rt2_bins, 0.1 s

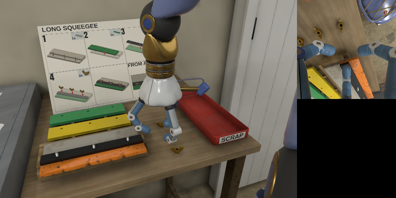R 392 -85 69, 0 0 -100, -36 93 0, 45, tips 0 -31 133, 26 15 133, -26 15 133. Base. Camera 57 170 381, 74 -49 -46, -57 -82 -2

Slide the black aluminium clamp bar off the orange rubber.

0 136 148 127 129 129 161 173 128 128 128 128 128 128 128 128 128 128 128 128
